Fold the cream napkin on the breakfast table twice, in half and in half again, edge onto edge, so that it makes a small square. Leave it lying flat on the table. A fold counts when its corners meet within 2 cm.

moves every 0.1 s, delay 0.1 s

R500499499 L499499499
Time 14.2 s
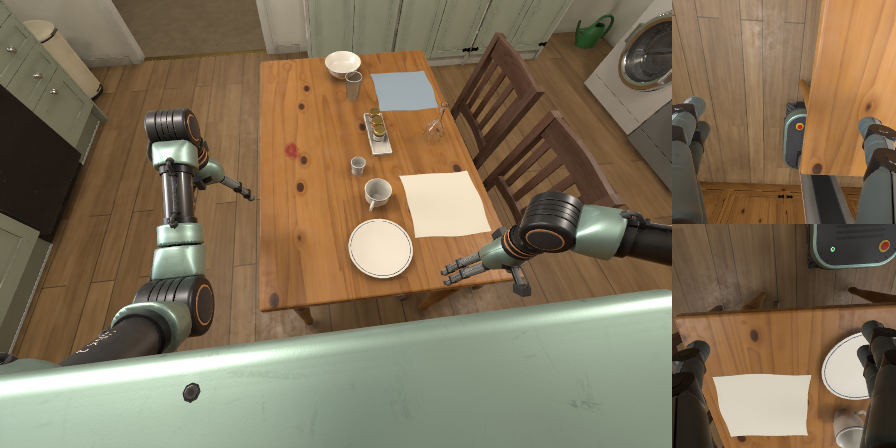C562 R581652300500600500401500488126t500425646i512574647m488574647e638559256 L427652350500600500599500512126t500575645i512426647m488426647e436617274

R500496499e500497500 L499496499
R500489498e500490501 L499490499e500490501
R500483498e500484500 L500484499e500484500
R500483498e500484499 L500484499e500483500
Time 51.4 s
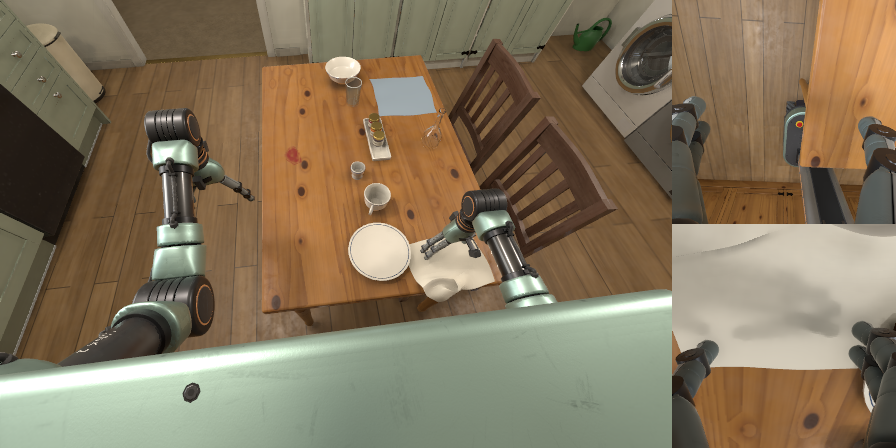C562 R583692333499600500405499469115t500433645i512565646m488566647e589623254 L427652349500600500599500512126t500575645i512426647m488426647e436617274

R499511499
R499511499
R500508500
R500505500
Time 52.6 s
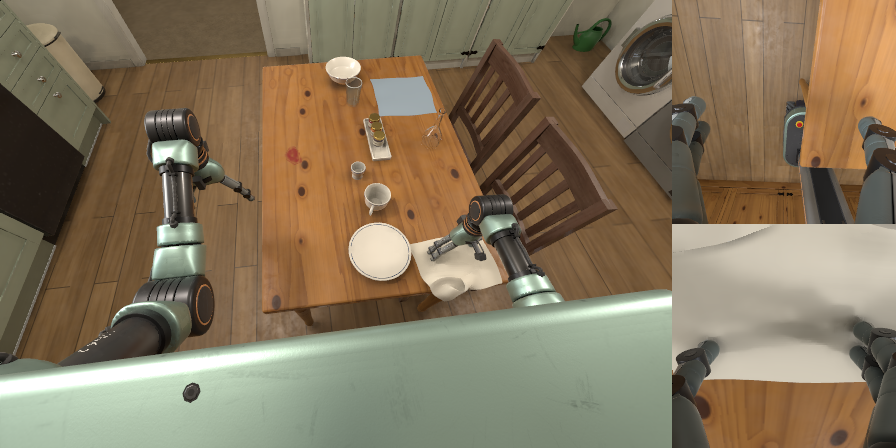C562 R591698334500600501403500474115t500434646i512566646m488566646e592622256 L427652350500600500599500512126t500575645i512426647m488426647e436617274

R521503486500504501500
R517503481499503501500
R513503478499502501500
R510502475499502501500
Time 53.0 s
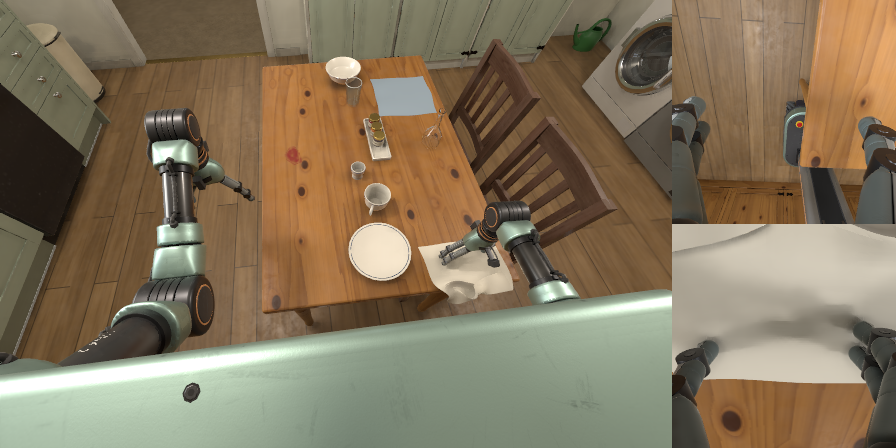C562 R599698329500600501402500478115t500433646i512566646m488566646e599619252 L427652350500600500599500512126t500575645i512426647m488426647e436617274

R506502479
R503502488t500501500
R501502494
Ri500499501
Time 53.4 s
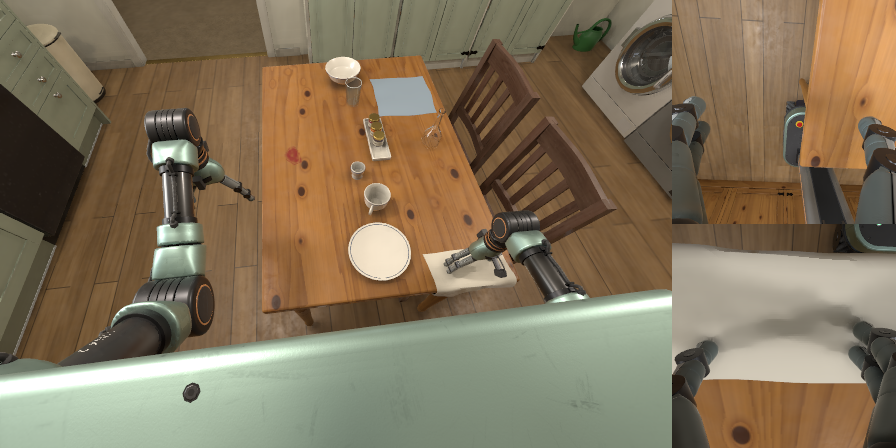C562 R601698323500600501402500479116t500433645i512566646m488566646e604616247 L427652350500600500599500512126t500575645i512426647m488426647e436617274

hold
hold
Rt500502501
hold
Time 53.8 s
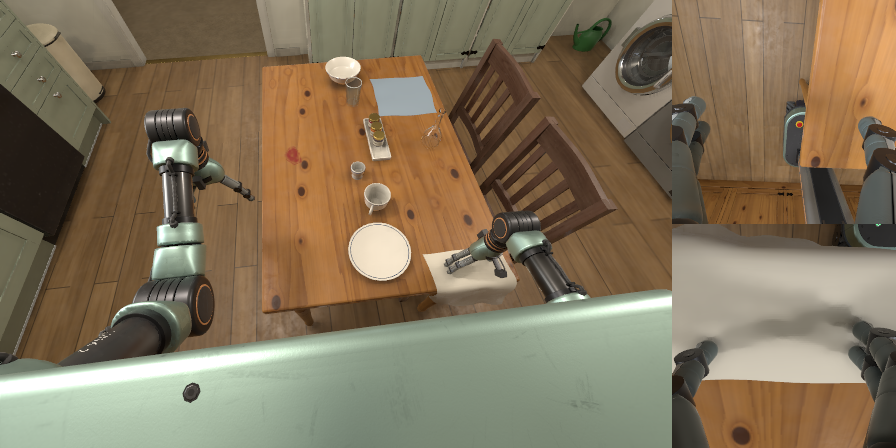C562 R601698323499600501402500479116t500433645i512566647m488565646e604616246 L427652350500600500599500512126t500575645i512426647m488426647e436617274

hold
Ri500498500
hold
Rt500502500
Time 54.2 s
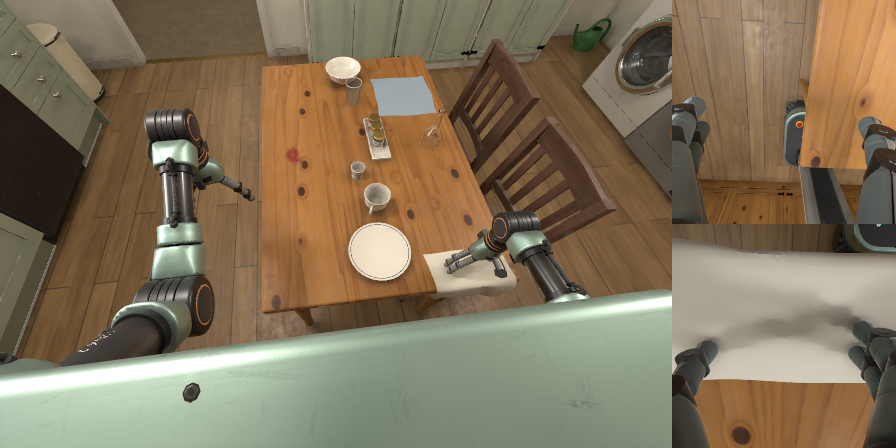C562 R601698323500600501402500479116t500433645i512566647m488565646e604616246 L427652350500600500599500512126t500575645i512426647m488426647e436617274

hold
hold
Rt500503501
hold
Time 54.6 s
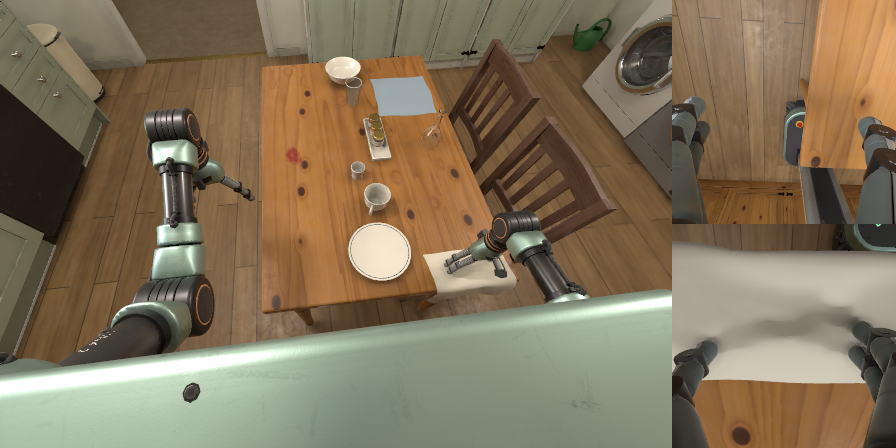C562 R601698323499600501402500479115t500433645i512565646m488565646e604616246 L427652350500600500599500512126t500575645i512426647m488426647e436617274

hold
hold
Rt500503501
hold
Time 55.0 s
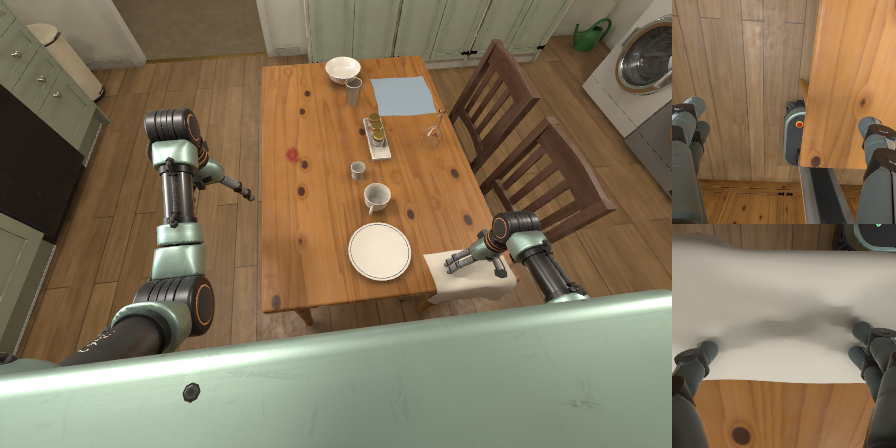C562 R601698323500600501402500479115t500433645i512566646m488565646e604616246 L427652350500600500599500512126t500575645i512426647m488426647e436617274

hold
hold
hold
Rm500500501
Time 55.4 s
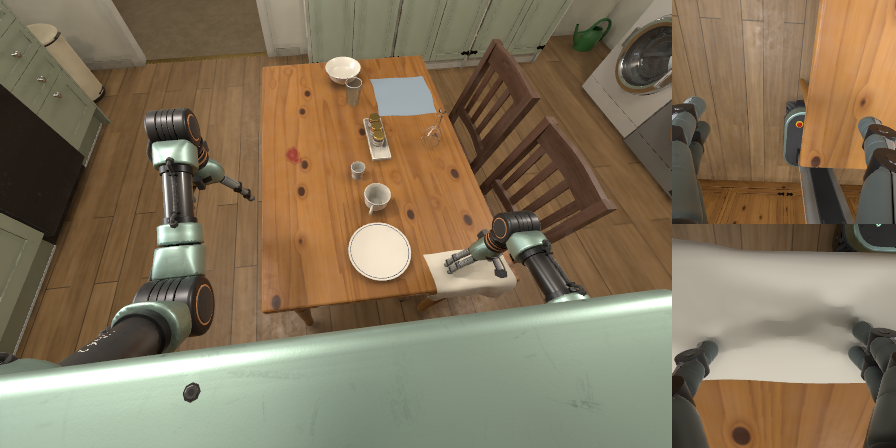C562 R601698323500600501402500479115t500433645i512565646m488565646e604616246 L427652350500600500599500512126t500575645i512426647m488426647e436617274

Rt500504502
hold
Ri500499501
hold
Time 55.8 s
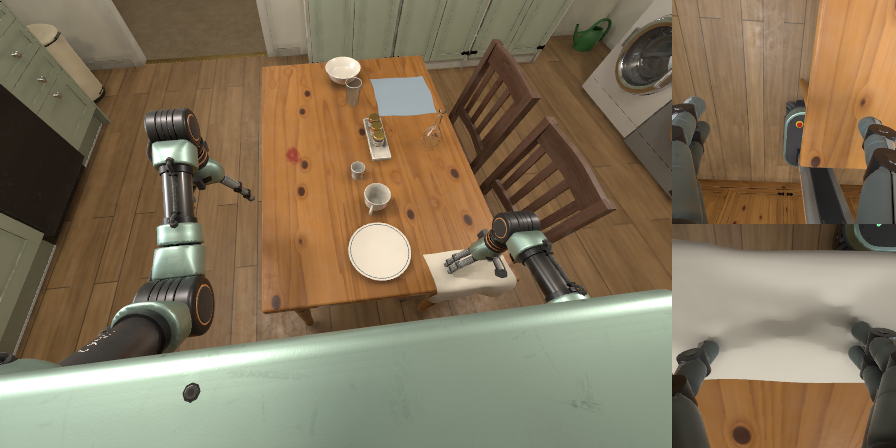C562 R601698323500600501402500479114t500434646i512565647m488566647e604616246 L427652350500600500599500512126t500575645i512426647m488426647e436617274

Ri500501500
hold
Rt500503500m500500499
hold
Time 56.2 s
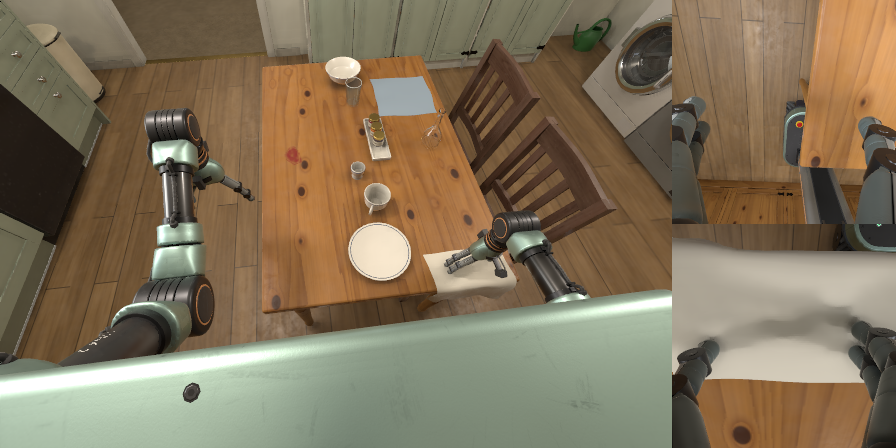C562 R601698323500600501402500479114t500434646i512565647m488566647e604616246 L427652350500600500599500512126t500575645i512426647m488426647e436617274

hold
hold
hold
hold
